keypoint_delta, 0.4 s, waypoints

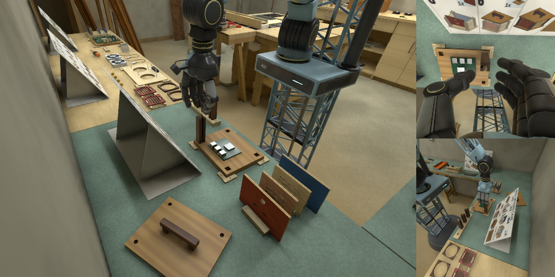R -15 370 663, -1 100 1, -55 -2 84, 42, tips 0 -33 175, 30 31 178, 0 32 178, -30 31 178. Base. Camera 554, 2 62 79, 100 -2 0

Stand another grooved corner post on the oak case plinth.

R517498550520500516474499481t500500500i500500500m500500500r500500500 B500500500
